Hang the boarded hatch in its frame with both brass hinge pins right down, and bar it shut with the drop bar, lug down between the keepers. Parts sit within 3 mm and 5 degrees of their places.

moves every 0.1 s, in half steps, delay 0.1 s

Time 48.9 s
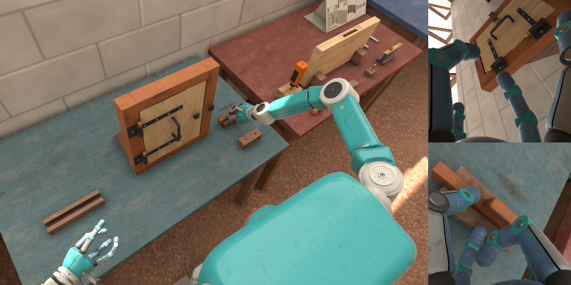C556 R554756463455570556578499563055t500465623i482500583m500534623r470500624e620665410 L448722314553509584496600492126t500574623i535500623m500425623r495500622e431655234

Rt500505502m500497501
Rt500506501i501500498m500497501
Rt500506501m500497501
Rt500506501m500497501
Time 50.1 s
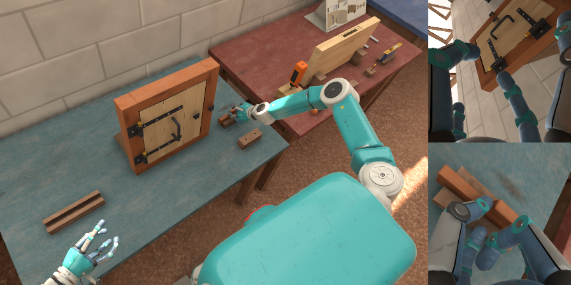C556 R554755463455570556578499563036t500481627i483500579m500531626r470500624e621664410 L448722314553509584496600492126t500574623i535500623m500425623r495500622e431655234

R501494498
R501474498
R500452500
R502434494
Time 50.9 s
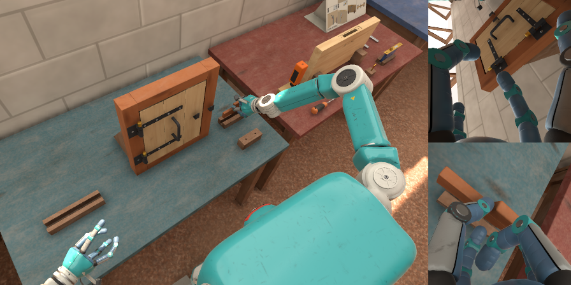C556 R555739459455570556578499563035t500483626i483500579m500532627r470500624e625649410 L448722314553509584496600492126t500574623i535500623m500425623r495500622e431655234

R478424429503500502500e512452489
R455428438e481450489
R440430446502500501500
R433430449502500501500
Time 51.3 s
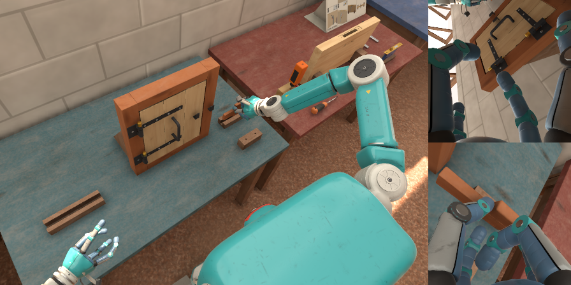C556 R551723444454568557578500563035t500483626i483500579m500532627r470500624e627637407 L448722314553509584496600492126t500574623i535500623m500425623r495500622e431655234

R433432446502500501500
R434432447502500501500
R435434450503500502500
R432440458
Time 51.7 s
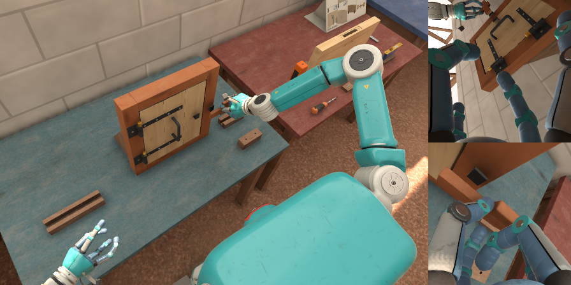C556 R536709433453567558578500563035t500483626i483500579m500532627r470500624e616626404 L448722314553509584496600492126t500574623i535500623m500425623r495500622e431655234

R435450467
R444470486
R458488500
R479496502
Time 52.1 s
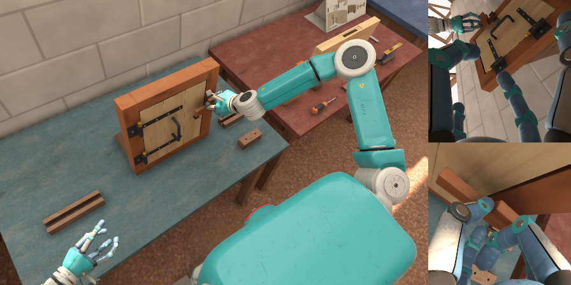C556 R522699426453566559578499563035t500483626i483500579m500532627r470500624e605620399 L448722314553509584496600492126t500574623i535500623m500425623r495500622e431655234

R494496501
R501496498502500501500
hold
hold
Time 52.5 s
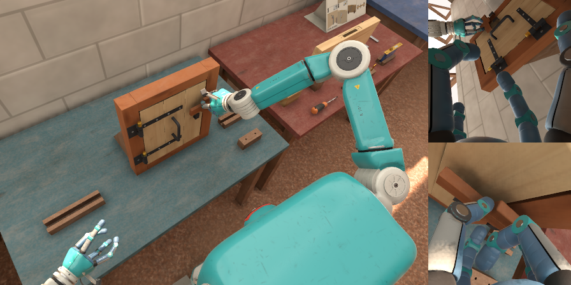C556 R519699427453565559578500563035t500483626i483500579m500532627r470500624e602621398 L448722314553509584496600492126t500574623i535500623m500425623r495500622e431655234

R495502504500502500500
R488508506501504498500
R487512505
R492514504501502498500
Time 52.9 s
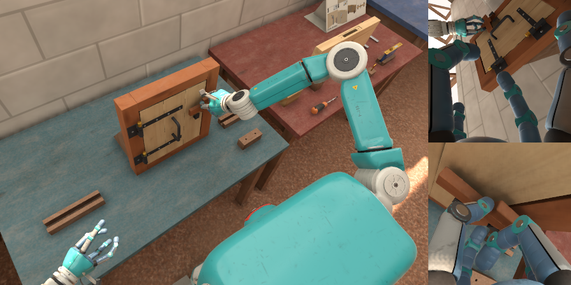C556 R518700428454565560579499561035t500483626i483500579m500532627r470500624e600622398 L448722314553509584496600492126t500574623i535500623m500425623r495500622e431655234

R497516501
R501514498501500498500
R501506498
hold
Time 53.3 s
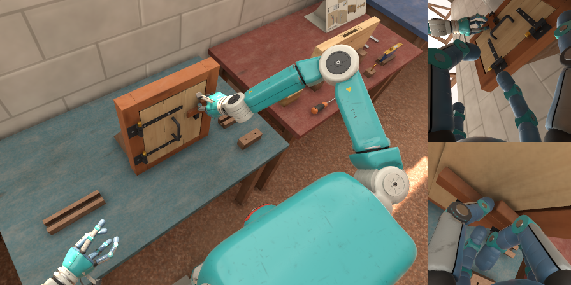C556 R517704428455566561579498561035t500483626i483500579m500532627r470500624e598625399 L448722314553509584496600492126t500574623i535500623m500425623r495500622e431655234

hold
R501506498498500499500
R500516500497500498500
R500518500497500498500
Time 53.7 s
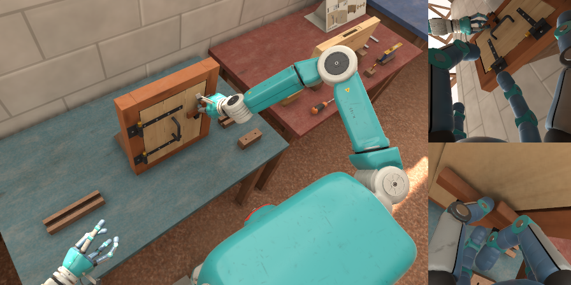C556 R517706428456566560579497561035t500483626i483500579m500532627r470500624e597625399 L448722314553509584496600492126t500574623i535500623m500425623r495500622e431655234

R502516501497500498500
R503508499
hold
hold
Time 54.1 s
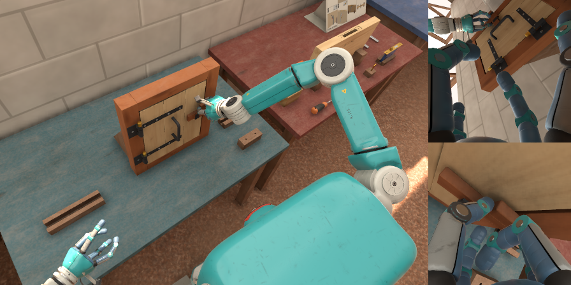C556 R517710428457568559579497561035t500483626i483500579m500532627r470500624e596628399 L448722314553509584496600492126t500574623i535500623m500425623r495500622e431655234

hold
Rt500503499m500495499
R501498498t500499500m500499500
R508488488t500498500i501500501m500501500r498500500
R518474478t500497500i502500502m500503500r497500500
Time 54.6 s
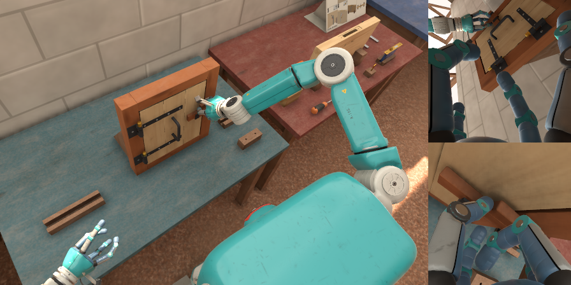C556 R517710428457568559579497561038t500481627i483500579m500533627r470500624e596628399 L448722314553509584496600492126t500574623i535500623m500425623r495500622e431655234

R528452463t500497499i503500502m500504499r495500500
R535440449t500487498i516500523m500506498r490500500
R537436446t500482497i535500535m500510497r483500499
R537440450t500481498i542500535m500510498r482500500
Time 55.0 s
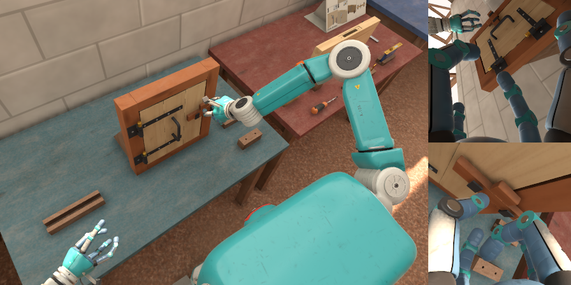C556 R523700419456568559579498561050t500473625i491500592m500537626r462500624e601620397 L448722314553509584496600492126t500574623i535500623m500425623r495500622e431655234

R528452463t500489498i538500521m500505498r489500499
R517468475i527500510m500500499r498500500
R507484486t500499500i517500504m500498499r503500500
R502492497i510500502r506500500
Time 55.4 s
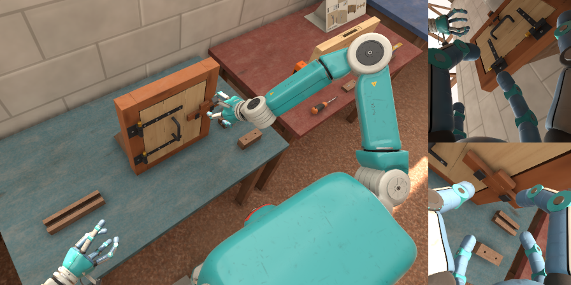C556 R528691412456568559579498561071t500459623i533500622m500543623r450500623e608611394 L448722314553509584496600492126t500574623i535500623m500425623r495500622e431655234

Rr507500500
Rm500499500r507500500
Ri502500500
hold
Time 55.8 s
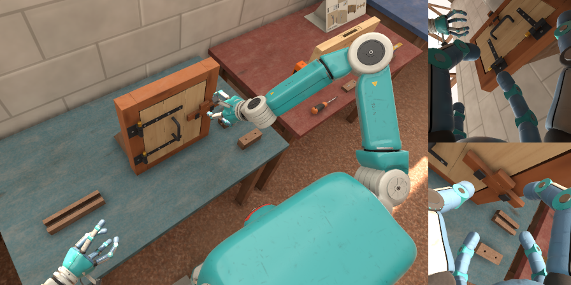C556 R528691412457568559579498561070t500458623i540500623m500541623r458500623e608611394 L448722314553509584496600492126t500574623i535500623m500425623r495500622e431655234

hold
hold
hold
hold
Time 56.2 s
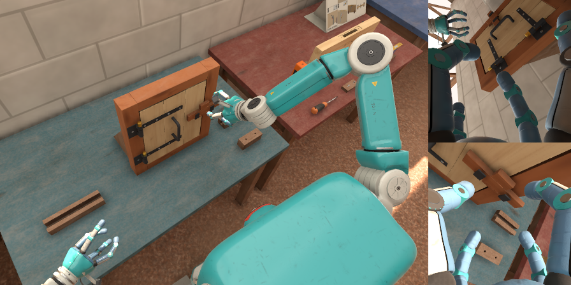C556 R528691412457568559579498561069t500458623i541500623m500541623r459500623e608611394 L448722314553509584496600492126t500574623i535500623m500425623r495500622e431655234

hold
hold
hold
hold
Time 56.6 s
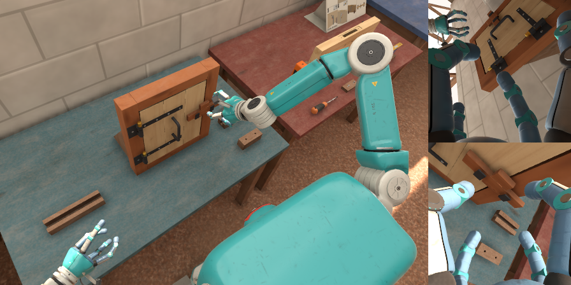C556 R528691412457568559579498561069t500458623i541500623m500541623r459500623e608611394 L448722314553509584496600492126t500574623i535500623m500425623r495500622e431655234

done
